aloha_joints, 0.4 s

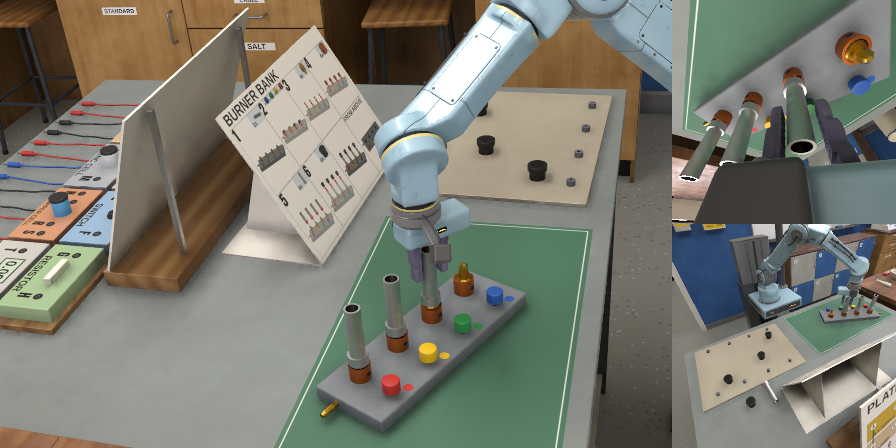R joints -10 42 30 90 -41 64 75, 548 276 113, 0 0 -100, -70 -71 0, 31. Torso joints 518. Base. Camera 261 1320 860, 31 -80 -52, -95 -30 -11
[-0.182, 0.724, 0.527, 1.568, -0.722, 1.124, 1.311, 0.44, 0.518, 0.000, 0.000, 0.000]

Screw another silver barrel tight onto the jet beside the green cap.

[-0.140, 0.739, 0.608, 1.581, -0.791, 1.139, 1.059, 0.44, 0.517, 0.000, 0.000, 0.000]
